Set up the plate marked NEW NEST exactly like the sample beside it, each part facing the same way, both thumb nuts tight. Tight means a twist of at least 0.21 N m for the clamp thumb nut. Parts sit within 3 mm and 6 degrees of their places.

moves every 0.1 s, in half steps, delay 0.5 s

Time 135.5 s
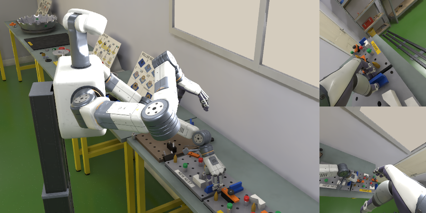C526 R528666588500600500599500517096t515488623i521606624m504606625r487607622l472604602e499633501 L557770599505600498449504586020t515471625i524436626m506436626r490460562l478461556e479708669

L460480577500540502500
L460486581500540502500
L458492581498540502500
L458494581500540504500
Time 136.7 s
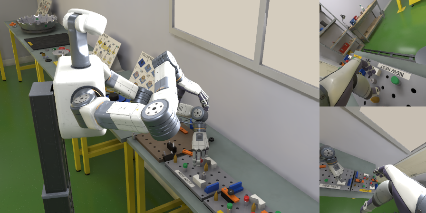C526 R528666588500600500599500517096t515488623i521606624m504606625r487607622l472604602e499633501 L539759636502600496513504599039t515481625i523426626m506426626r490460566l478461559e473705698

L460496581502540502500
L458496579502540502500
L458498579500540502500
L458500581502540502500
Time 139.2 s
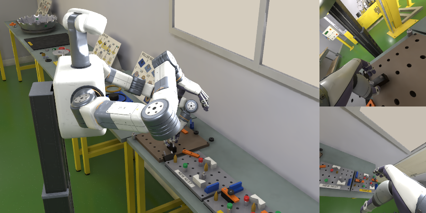C526 R528666588500600500599500517096t515488623i521606624m504606625r487607622l472604602e499633501 L513768686497600499585503552036t515478624i523427625m506427626r490460566l478461559e464698717

Lt500498500i500505500m500501499
Lt500497499i500501499m500503498
Lt501490497i500504498m500506497r500499498l501499499
Lt501484495i499507498m500509497r500500497l501499497
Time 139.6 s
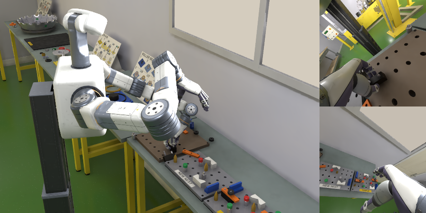C526 R528666588500600500599500517096t515488623i521606624m504606625r487607622l472604602e499633501 L513772686497600498585503552024t515473624i523433625m506434626r490460566l478461559e464699715

Lt502483495i499508498m500510497r500500497
Lr500500497l501500497
Lr500500497
Lm499509496r500500497l500500498
L500496500r500500497l500500498
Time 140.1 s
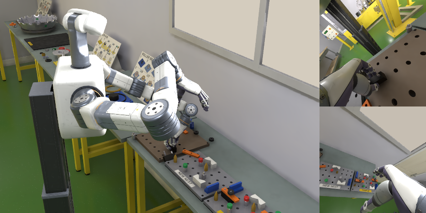C526 R528666588500600500599500517096t515488623i521606624m504606625r487607622l472604602e499633501 L513772686498600498585503552018t515470624i524437625m506437625r490460565l479461559e464700715

L500486500
L502470498500492500500r500499497l500499498
L506450494500476500500
L514440480500456500500
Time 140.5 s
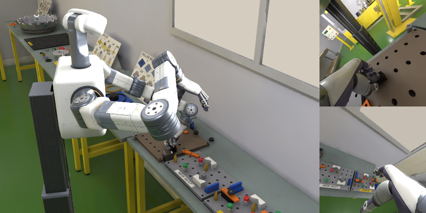C526 R528666588500600500599500517096t515488623i521606624m504606625r487607622l472604602e499633501 L513772686498600498585503552017t515469624i524437625m507437626r490460561l479461555e464700715

L527444463500440500500t501484495r499499499l500499499
L539454447500428500500
L547466439498424500500
L549476437498422500500r500498499e488510500
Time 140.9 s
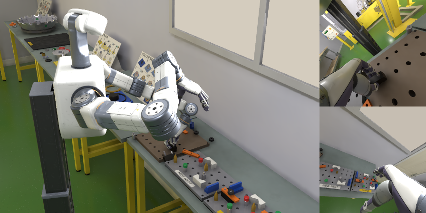C526 R528666588500600500599500517096t515488623i521606624m504606625r487607622l472604602e499633501 L513769686498600498584503554017t515469624i524437625m506437625r490459558l479460553e463699717

L549482433498424500500e488510498
L549486433500422500500e488514498
L549488431500422498500e488518494
L551490433500422498500e490520492
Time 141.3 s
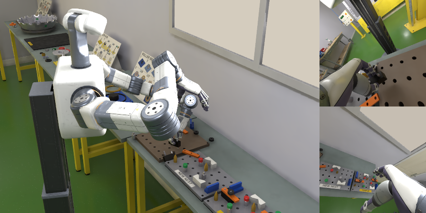C526 R528666588500600500599500517096t515488623i521606624m504606625r487607622l472604602e499633501 L519760679498600498556503583017t516469624i524437625m506438625r490458557l478459551e460699719

L551492431500424498500e494518486
L553494431500422498500
L551494429500422498500
L551494429500422498500
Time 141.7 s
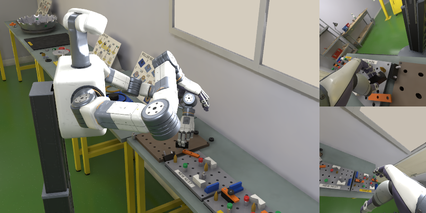C526 R528666588500600500599500517096t515488623i521606624m504606625r487607622l472604602e499633501 L528757666499600497508503600017t516469624i524437625m506438625r490457556l478459551e459702718

L551494429500424498500
L553494429500422496500
L551496429500422496500
L551498431500422498500
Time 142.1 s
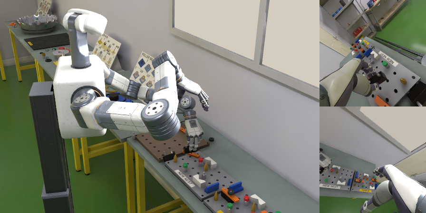C526 R528666588500600500599500517096t515488623i521606624m504606625r487607622l472604602e499633501 L537756655500600497464502593017t516469624i524437625m506438625r490457556l478459551e458704716

L551502431502422498500
L553504431502422498500
L551508429502422498500
L549516431502422498500
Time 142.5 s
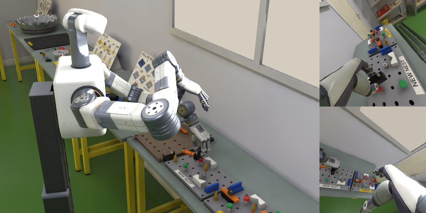C526 R528666588500600500599500517096t515488623i521606624m504606625r487607622l472604602e499633501 L548755641502600497419503559017t516469624i524437625m506438625r490457556l478459551e463711703

L547526433504422498500e553470369
L539532445504428498500e558450391
L529536463504440498500t500484494i499508497m500508497e554442415
L516534480502456498500e535456439
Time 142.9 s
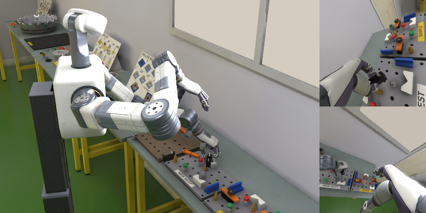C526 R528666588500600500599500517096t515488623i521606624m504606625r487607622l472604602e500633501 L557755630503600498402503518017t516469624i524437625m506438625r490457556l478459551e467716687

L506526492500474498500e521472464
L502514498500488498500e512484486
Le508490498
hold
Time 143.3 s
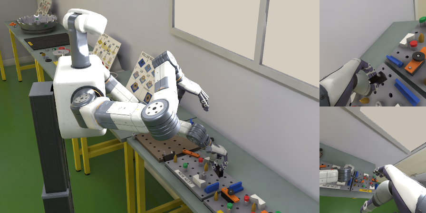C526 R528666588500600500599500517096t515488623i521606624m504606625r487607622l472604602e500633501 L566760617503600500405503468017t516469624i524437625m506438625r490457556l478459551e476712663

L500498500
hold
hold
hold
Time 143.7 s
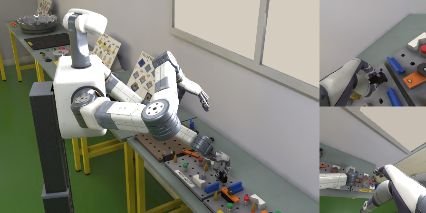C526 R528666588500600500599500517096t515488623i521606624m504606625r487607622l472604602e499633501 L568767615504600502414504448017t515470624i524438625m507437625r490457556l478459551e481705654

hold
hold
L498500502498500500500
L498504504496500500500e504498514
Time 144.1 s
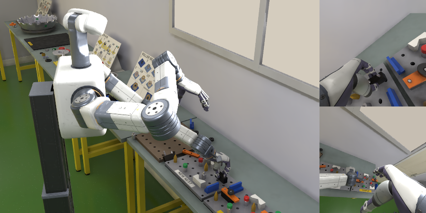C526 R528666588500600500599500517096t515488623i521606624m504606625r487607622l472604602e499633501 L568767615504600502414504449017t515470624i524438625m507437625r490457556l478459551e481705654

L498508504e506496514
L500508502e506492508
L498512500e504494500
L500512500e504494498
L498514500e504494498
L500510500e506494500
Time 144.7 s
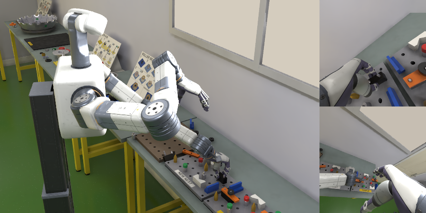C526 R528666588500600500599500517096t515488623i521606624m504606625r487607622l472604602e499633501 L568768615504600500414503448017t515470624i524438625m507437625r490457556l478459551e482705656

Le506492502
L500500500t502484496
hold
L498500500
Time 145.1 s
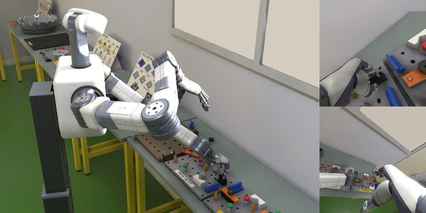C526 R528666588500600500599500517096t515488623i521606624m504606625r487607622l472604602e499633501 L568771615504600500414503448017t515470624i524438625m507437626r490457556l478459551e483704656

hold
hold
L500502500t501492498i499504499m500504499e506494504
L500500500t500501500i500501500m500501500e506492504
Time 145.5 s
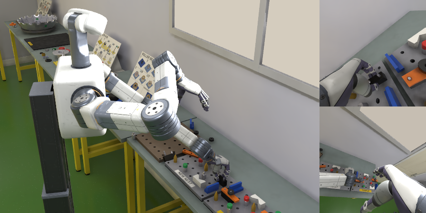C526 R528666588500600500599500517096t515488623i521606624m504606625r487607622l472604602e499633501 L568771615504600500414503448017t515470624i524438625m507438625r490457556l478459551e483703656

Lt500502500i500498500m500498500e504492506
Lt500504500i500496500m500496500
Lt500505500i500493500m500493499r500501502l500501502
Li500495500r500500504l500501504
Lm500497500r500501505l500501503
L500494500500504500500r500501503l501501505
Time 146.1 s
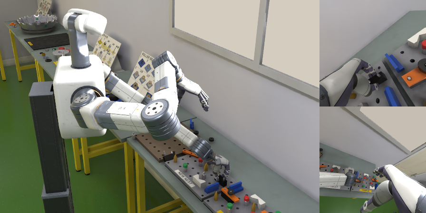C526 R528666588500600500599500517096t515488623i521606624m504606625r487607622l472604602e499633501 L568771615504600500414503449019t515471624i524437625m507437626r490457556l478459551e484701656

L498482500500512500500r500503504l501501504e509490528
L494466506502526500500l501501504e517482562
L486454512504544502500r500501503l500500502e516476592
L474452523508560504500t500512500i500488500m500488500r500500502e508480612
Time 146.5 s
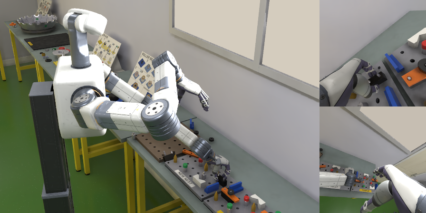C526 R528666588500600500599500517096t515488623i521606624m504606625r487607622l472604602e499633501 L568771615504600500414503449031t515476624i524430625m507430625r490457559l478460554e484701656

L463456533508570504500t500522500i500478501m500478500r500500502e496480624
L455466539508574502500i500481500e488478624
L451472543508574502500e482470622
L447478545508574500500e478466614
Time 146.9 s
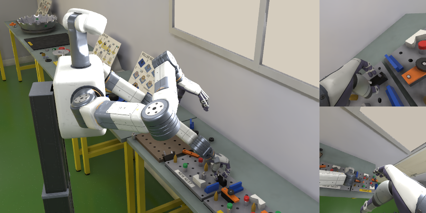C526 R528666588500600500599500517096t515488623i521606624m504606625r487607622l472604602e499633501 L567767616504600500409504458031t515476624i524430625m507430626r490460564l479461559e487699666

L447484547508576500500e474460606
L445488547508576498500e472454597
L445490549506576498500e472448587
L445494549506574496500e474440580
